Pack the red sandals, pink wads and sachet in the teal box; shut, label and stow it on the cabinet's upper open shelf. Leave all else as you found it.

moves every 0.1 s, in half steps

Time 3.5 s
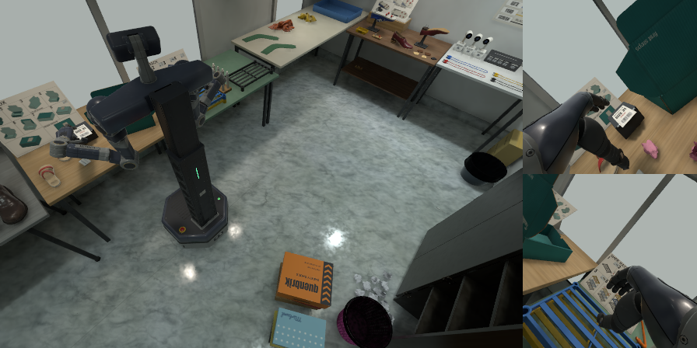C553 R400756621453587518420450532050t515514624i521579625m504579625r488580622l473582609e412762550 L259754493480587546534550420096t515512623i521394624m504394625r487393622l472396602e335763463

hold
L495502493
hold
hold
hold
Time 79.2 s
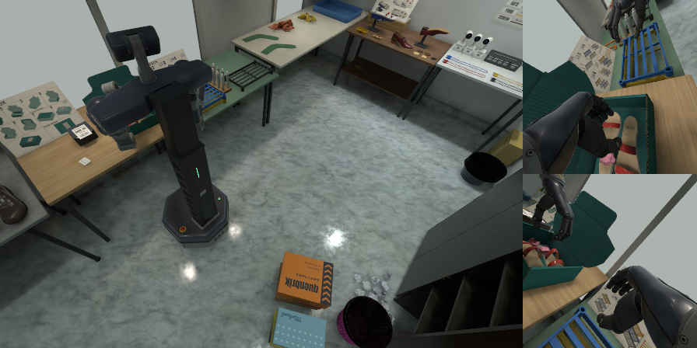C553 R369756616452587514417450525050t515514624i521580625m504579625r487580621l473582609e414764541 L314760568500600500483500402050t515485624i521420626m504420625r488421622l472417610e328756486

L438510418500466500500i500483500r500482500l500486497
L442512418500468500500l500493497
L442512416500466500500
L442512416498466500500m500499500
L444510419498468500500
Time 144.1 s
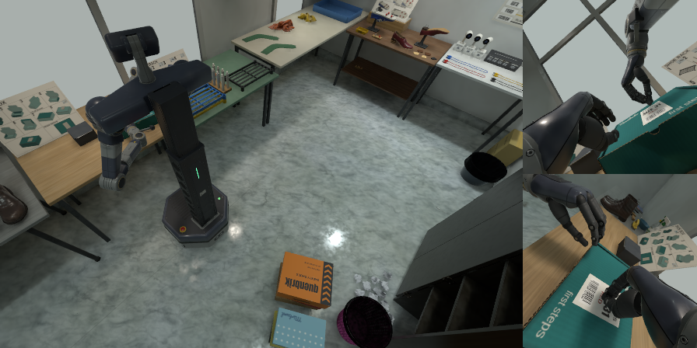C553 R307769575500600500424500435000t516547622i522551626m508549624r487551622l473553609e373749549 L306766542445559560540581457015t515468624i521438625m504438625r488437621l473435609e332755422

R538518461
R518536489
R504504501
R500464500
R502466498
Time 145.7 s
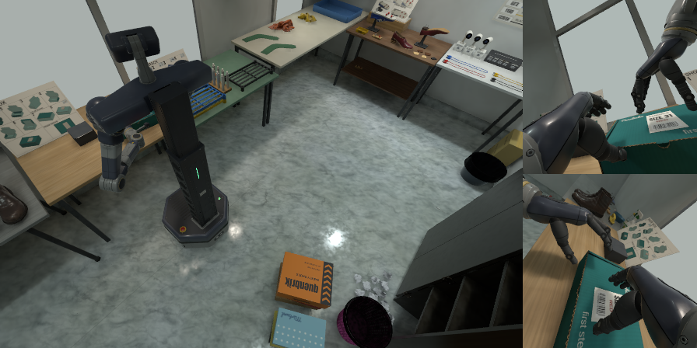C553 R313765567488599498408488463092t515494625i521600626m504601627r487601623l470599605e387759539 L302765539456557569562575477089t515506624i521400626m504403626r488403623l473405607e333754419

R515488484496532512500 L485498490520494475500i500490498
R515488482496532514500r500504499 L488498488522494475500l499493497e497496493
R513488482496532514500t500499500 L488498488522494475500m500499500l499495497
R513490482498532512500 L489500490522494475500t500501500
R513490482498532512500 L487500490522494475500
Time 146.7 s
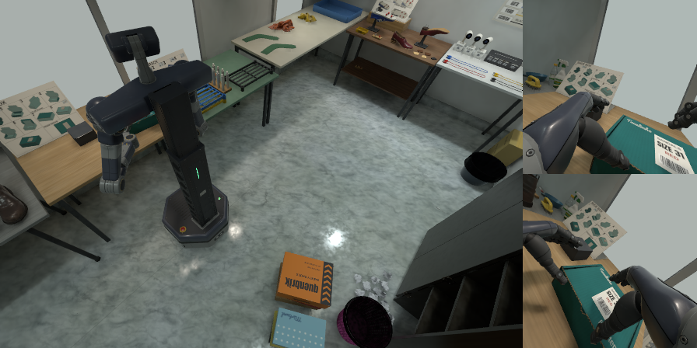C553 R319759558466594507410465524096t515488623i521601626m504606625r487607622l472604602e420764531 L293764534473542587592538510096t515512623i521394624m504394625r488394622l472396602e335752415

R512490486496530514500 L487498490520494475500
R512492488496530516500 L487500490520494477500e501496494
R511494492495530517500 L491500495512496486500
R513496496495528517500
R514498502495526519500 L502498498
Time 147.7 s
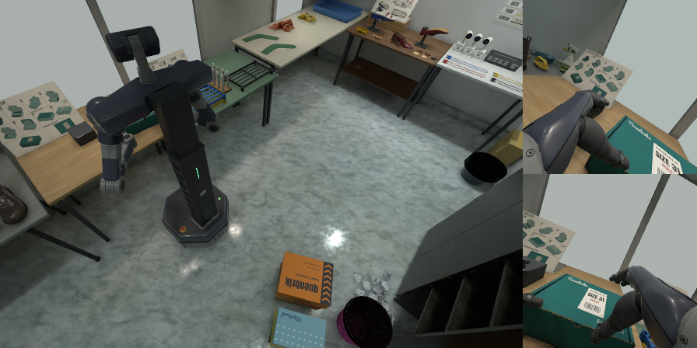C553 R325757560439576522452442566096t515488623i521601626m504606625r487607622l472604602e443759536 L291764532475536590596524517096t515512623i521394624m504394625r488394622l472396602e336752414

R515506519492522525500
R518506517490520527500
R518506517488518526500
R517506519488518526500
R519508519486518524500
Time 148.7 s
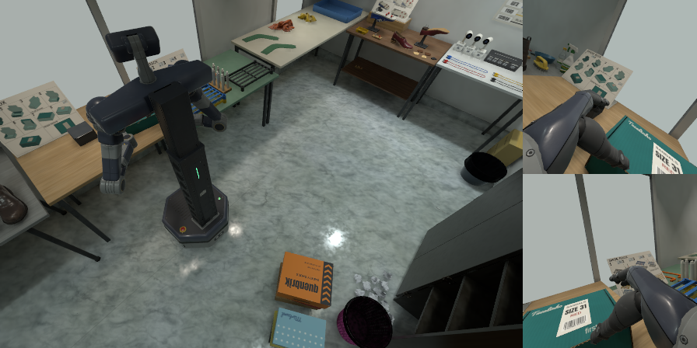C553 R334761571419550529503453588096t515488623i521601626m504606625r487607622l472604602e453754534 L291764532475536590596524517096t515512623i521394624m504394625r488394622l472396602e336752414

R524512518480514523500
R522512517480516523500
R522512517480516523500
R520512517481514521500
R513508510488508514500
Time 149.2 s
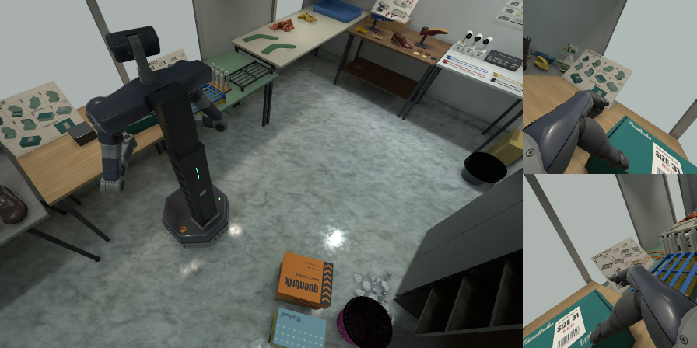C553 R340764576413536533525475594096t515488623i521601626m504606625r487607622l472604602e455753532 L291764532475536590596524517096t515512623i521394624m504394625r488394622l472396602e336752414

R506502503
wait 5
R500498498 L502498500
hold
hold
hold
R500504500e499504506 L502504500
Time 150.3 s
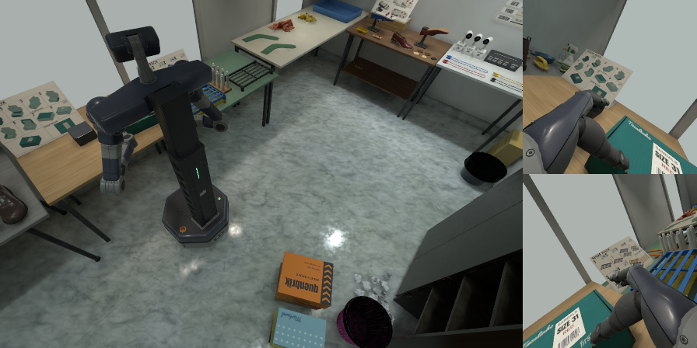C553 R340764576413535533526476594096t515488623i521601626m504606625r487607622l472604602e455753532 L291764533475536590596524517096t515512623i521394624m504394625r488394622l472396602e336752414

R500516500e499518506 L502516498e498516500
R500532498e500532502 L502532498e498532500
R502544498e500540500 L500546500e500540500
R502548498e500540500 L500550500e500542500
R500544500e500540500 L500544498e500540500
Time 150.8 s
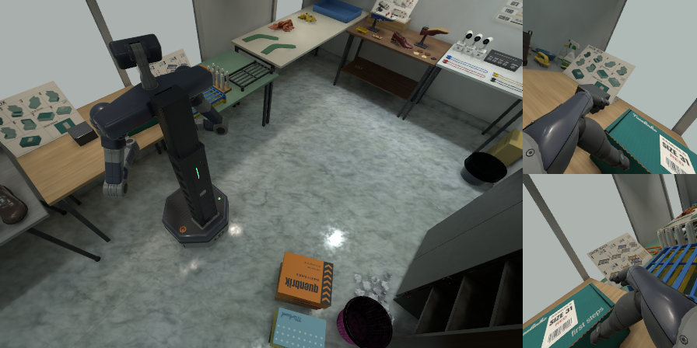C553 R340774577413535533526476594096t515488623i521601626m504606625r487607622l472604602e455761533 L291774533475536590596524517096t515512623i521394624m504394625r488394622l472396602e336760415

R500540500e500540500 L502538498e500540500
R502538498e500540500 L502536500e500540500
R502532498e502540500 L502530500e500540500
R500516500e500530500 L500516498e500530498
L500504498
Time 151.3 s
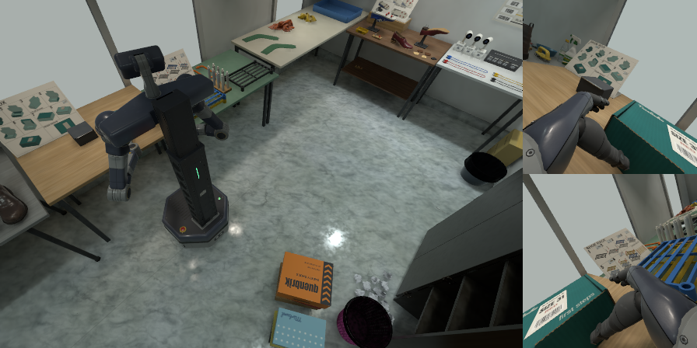C553 R340783577413535533526476594096t515488623i521601626m504606625r487607622l472604602e455772533 L291783533475536590596524517096t515512623i521394624m504394625r488394622l472396602e336771414

hold
R502500498
hold
L502500500
R483506493504500503500 L509506518504500503500
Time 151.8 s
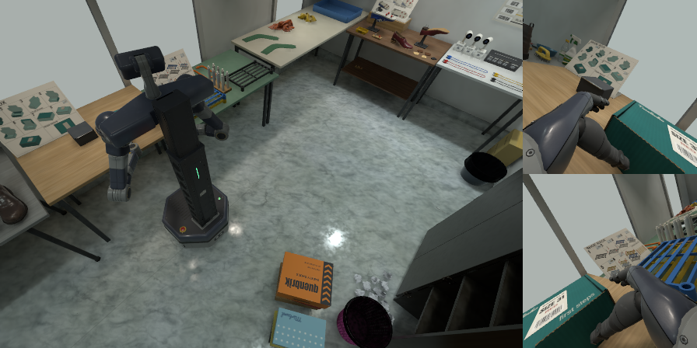C553 R340783576413535534526475593096t515488623i521601626m504606625r487607622l472604602e455772533 L292783533475535590596524517096t515512623i521394624m504394625r488394622l472396602e336771414

R459514488507500507500 L518514539507502507500
R454512483 L524512544507502507500
R465506478502502502500 L527506534
R471502475 L528502527
R468498469i501501500 L534500529i501505502
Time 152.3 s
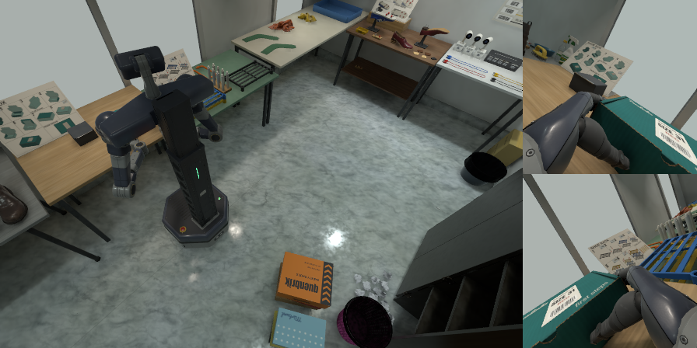C553 R331785573413531537530474592096t515488623i518612621m504606625r487607622l472604602e444777533 L296785541472531591594527520096t515512623i519386620m503392625r488394622l472396602e337776423

R470498471i503496502 L534498529i502509504
R476498474i503491504m501499500 Li503513506
Ri504485507m501497501 L529500525i503517507m501504501
Ri504482508 Li504519508m502505501
Ri504480508m502495501 Li504520508m502506501
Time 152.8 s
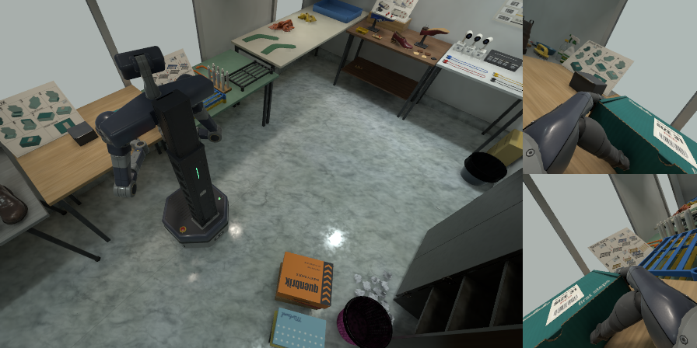C553 R330785573412530537530476592096t515488623i518617619m503610624r487607622l472604602e443778534 L296785542472530591595525521096t515513623i518384620m503390624r488394622l472396602e338776424

Ri505478509m502494501 Li504522508
Ri505477508 Li504524508m502507501
Rt500507502i505477508r500497500l500499501 Lt500493501i504520507m501505501r500502500l500501501
Rt500509502i503485506m500497501r500489500l500493504 Lt500490501i503511504m501503501r500510500l500508504
Rt500508501i502487505r500489500l500492504 Lt500491501i502508504r500511500l501508505
Ri502492504r500496499l500496502 Lt500496501i502515506r500499500l500503502
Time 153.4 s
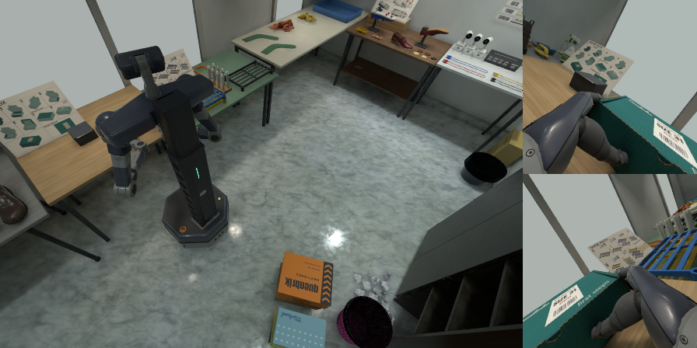C553 R330785573412530537530476592096t515493624i518615620m503609625r487600622l472598606e443778534 L297785542472530591594525521096t515505624i518384619m503389624r487398621l472402606e338776425

Rt500506500r501502500l500498501 Lt500492502i502519507m501507501r500502500
Rt500505501i503488505m501496501r501501500l500504498 Lr500502500
Rt500508502i503486506m501495501 L529498523r500501500
R479486477r500498500 L529486523r500503501
R479470477 L529468523m501507502
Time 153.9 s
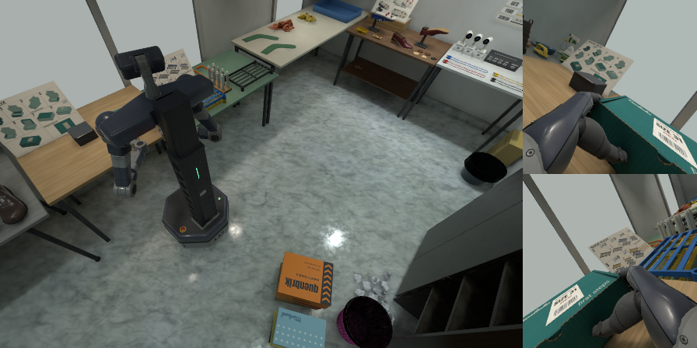C553 R330784572412530536530476592096t514496625i517617619m503609625r487601621l473599605e443778534 L297784542473531591595525520096t515504625i518385620m503389624r487397621l472402606e338776424

R477456476505494497500 L527454520497504504500r501502501
R473448476507492497500 L528446516
R469438477507488497500 L526434512497500504500
R465426476505484497500 L523424510497496506500
R463422474505484497500 L521420509497494506500r500501500
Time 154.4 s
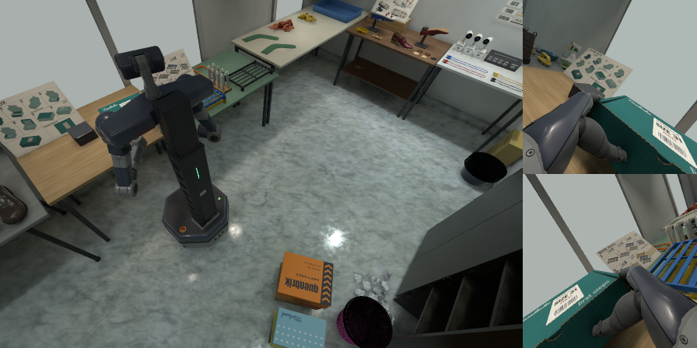C553 R327768572410530531525476594096t514496625i517616619m503609625r487601621l473599605e442778533 L296768540468531590594525525096t514503625i517385620m503389624r487396622l472402606e339777426

R462424472507484497500 L519424509497494504500
R466448473507486497500 L520450513497498504500
L523480520
R480496473
R482498473
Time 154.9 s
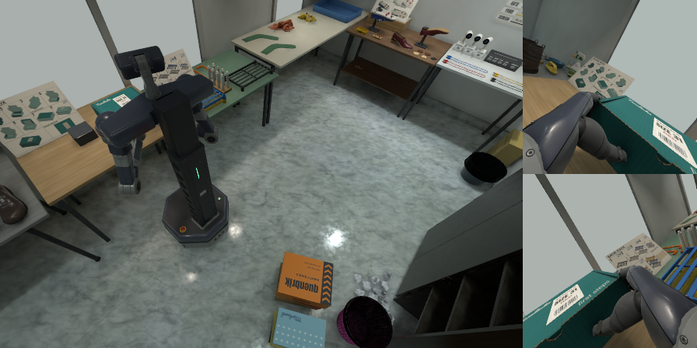C553 R325758572408530526519475595096t514497625i517616619m503609625r487601621l472599605e438780532 L295758538463531588592524530096t514503625i517385619m503389624r487396621l472402606e341779430

hold
B500500498
B500500494
B500499490
B501499485
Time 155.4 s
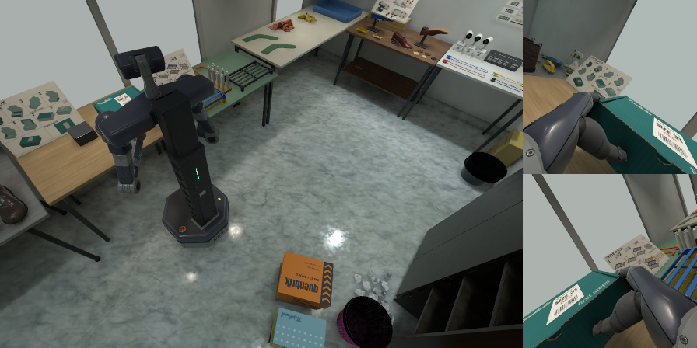C553 R327758574409530528521475595096t514497625i517616619m503609625r487601621l472599605e439780532 L296758541465531588593524528096t514503625i517385619m503389624r487396621l472402606e340779431

B501499480
B501498475
B501498471
B501498467
L527498520 B500497463
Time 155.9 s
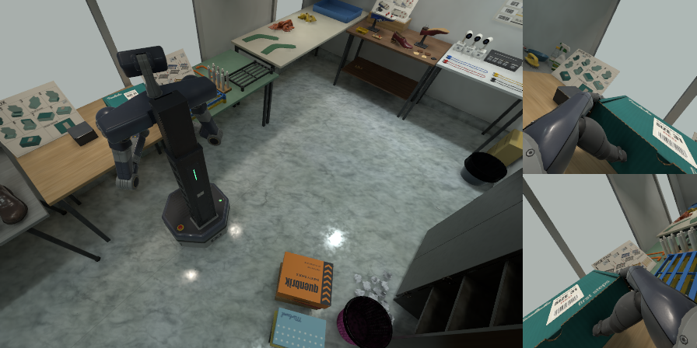C553 R336758581412530537530475592096t514497625i517616619m503609625r487601621l472599605e444780528 L303758551474531591595524519096t514503625i517385619m503389624r487396621l472402606e336779438

B501497458
B501497454
B501497450
B501497447
B502496443
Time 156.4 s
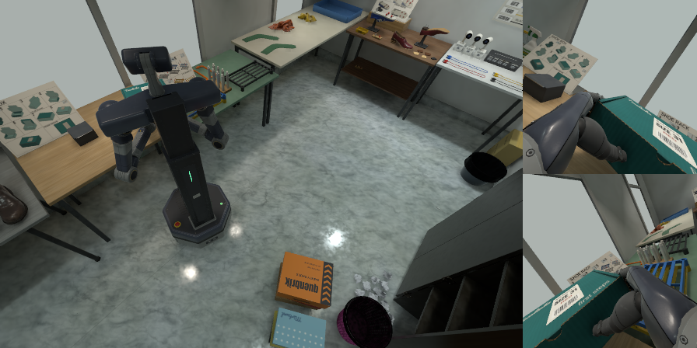C553 R356758591420530552547475585096t514497625i517616619m503609625r487601621l472599605e453780520 L318758568491531595597524501096t514503625i517385619m503389624r487396621l472402606e330779451

B502496439
B502496436
B501496434
B501495431
B502495428
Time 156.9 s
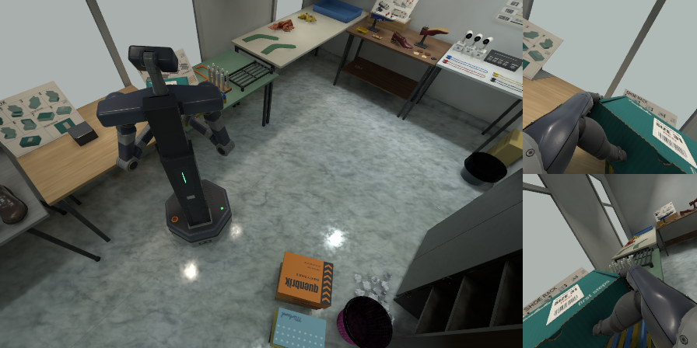C553 R390758600438530572568475569096t514497625i517616619m503609625r487601621l472599605e462780506 L347758589517531594594524475096t514503625i517385619m502389624r487396621l472402606e325779471

B502495425
B502495423
B502495422
B502495420
B502494419
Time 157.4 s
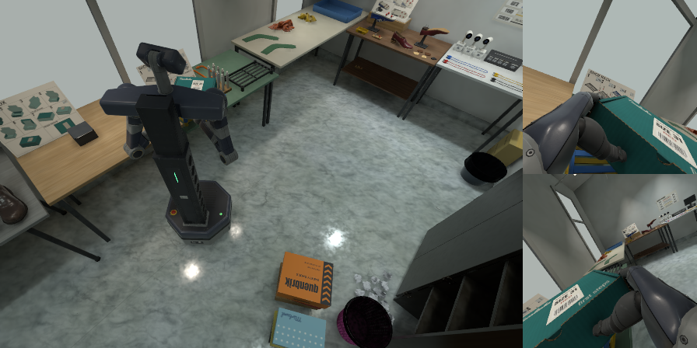C553 R424758600460530586584475548096t514497625i517616619m503609625r487601621l472599605e468780488 L379758601542531585583524450096t514503625i517385619m502389624r487396621l472402606e327779495

B502494418
B502494417
B502495416
B502495415
B502494415
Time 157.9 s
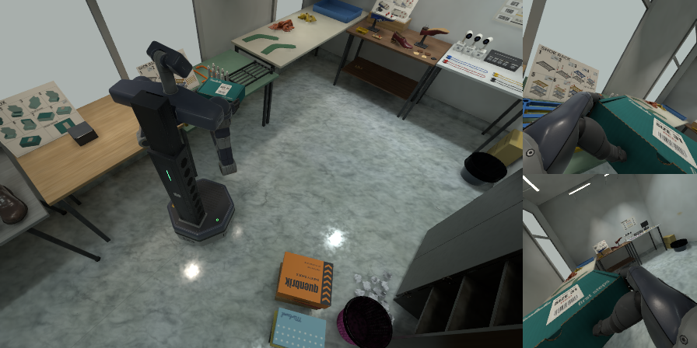C553 R466758585493530595596475515096t514497625i517616619m503609625r487601621l472599605e468780467 L424758602569531565560524424096t514503625i517385619m502389624r487396621l472402606e336779519

B502494416
B502494417
B502494417
B502495418
B501495419
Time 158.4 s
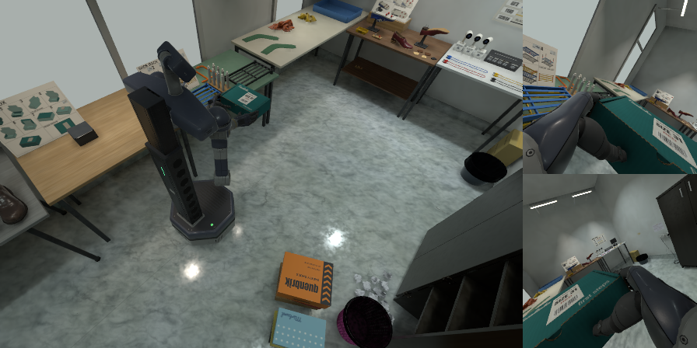C553 R497758560524530592596475483096t514497625i517616619m503609625r487601621l472599605e462780448 L463758589587531540533524409096t514503625i517385619m502389624r487396621l472402606e353779539

B501495421
B502495422
B502495424
B502495427
B502495430
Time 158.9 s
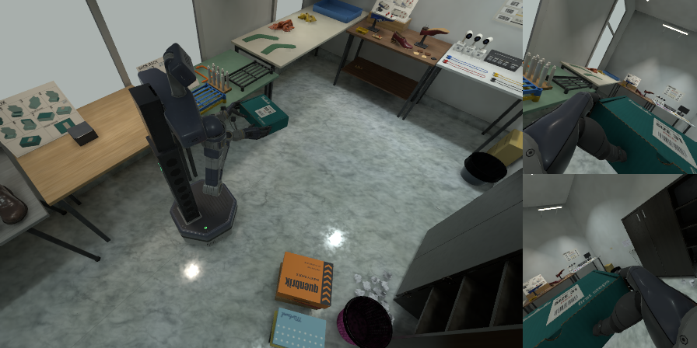C553 R516758533548530583588475459096t514497625i517616619m503609625r487601621l472599605e450780432 L490758570594531515507524403096t514503625i517385619m502389624r487396621l472402606e374779551

B502495432
B501496434
B501496437
B502496441
B502496445
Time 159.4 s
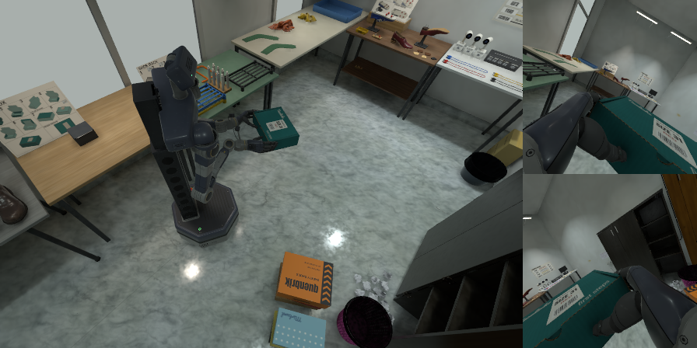C553 R526758501568530567573475436096t514497625i517616619m503609625r487601621l472599605e437780422 L512758543595531489481524405096t514503625i517385619m502389624r487396621l472402606e393779556

B501497449
B501497452
B501497456
B501497460
B501498464
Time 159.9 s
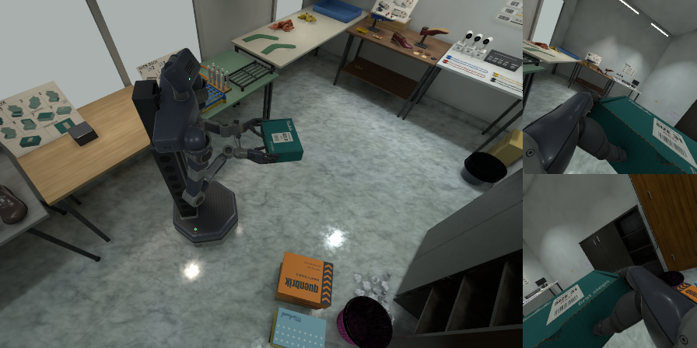C553 R528758479579530554561475425096t514497625i517616619m503609625r487601621l472599605e427780417 L522758523591531473465524410096t514503625i517385619m502389624r487396621l472402606e408779557

B501498469
B501498473
B501499478
B500499482
B500499487
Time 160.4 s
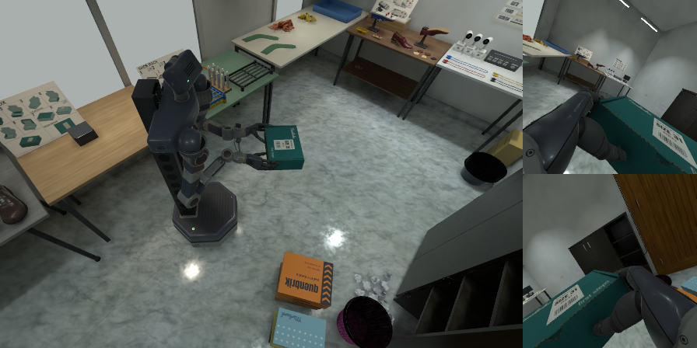C553 R528758468583530546554475419096t514497625i517616619m503609625r487601621l472599605e421780415 L525758513588531465457524413096t514503625i517385619m502389624r487396621l472402606e415779556

B500499492
hold
hold
hold
R498498500500500500500 L498498500500500500500 B501500499
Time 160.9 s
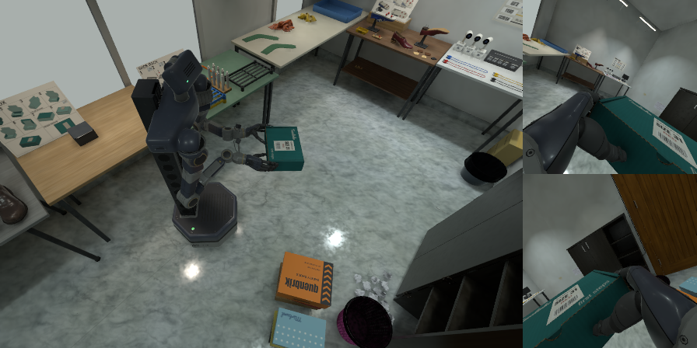C553 R528758467584530546553476419096t514497625i517615620m503609625r487601621l472599605e420780415 L526758512588531464456524413096t514503625i517386620m502389624r487396621l472402606e417779556

B503501498
B507503495
B513505492
B518507490
B522509487
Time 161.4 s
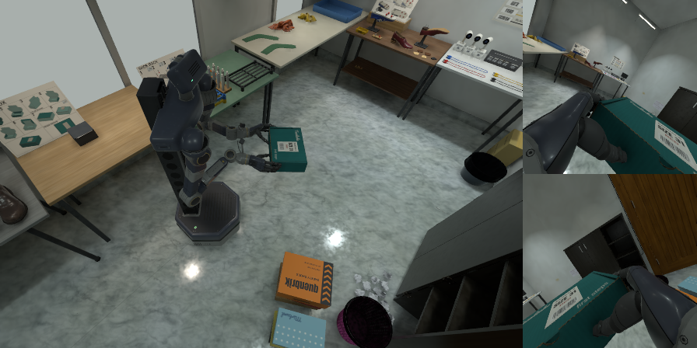C553 R534758465585530543551477417096t514496625i519610622m504606625r487600621l472599605e423780417 L533758512587531462454523414096t514504625i518390622m503393625r487397622l472402606e423779558

B525511484
B530512481
B534513479
B538515477
B541516474
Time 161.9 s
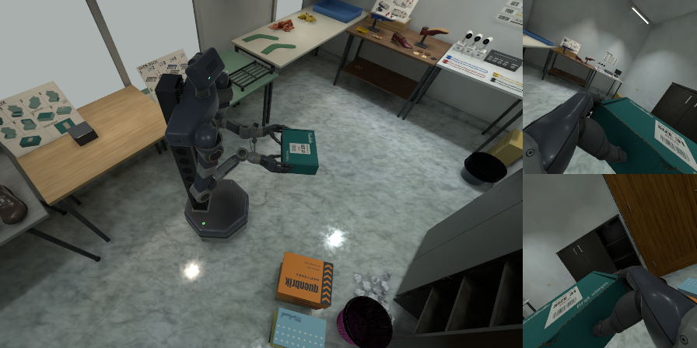C553 R550758463588530536544477413096t514496625i519610622m504606625r487600621l472599605e435780424 L553758510584531455447523418096t514504625i518390622m503393625r487397622l472402606e446779565

B545517472
L497498491 B549519470
B552520468
B555520466
B557521464
